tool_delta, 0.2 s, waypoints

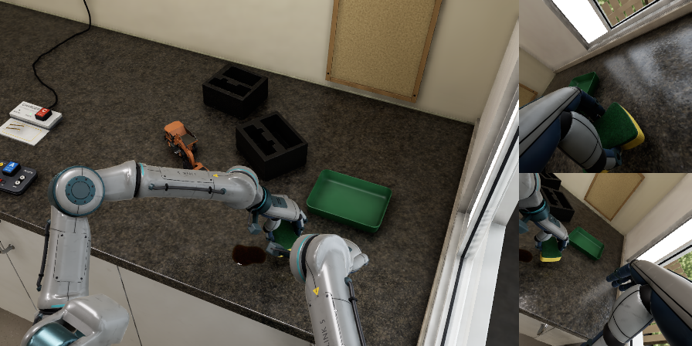R 138 899 601, 0 100 0, 53 0 85, 93, tips 15 -10 122, 21 103 119, 4 105 123, -13 105 119, -28 101 98. L 66 1080 842, 1 100 1, -96 1 -29, 44, tips 16 -20 121, 21 -79 123, 4 -79 122, -13 -80 119, -27 -80 107. Camera 2057, 0 72 70, 100 0 0

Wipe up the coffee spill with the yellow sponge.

R500501500500500500500 L491529520499500499469t502476492i500515499m500510499r500505500l500503501
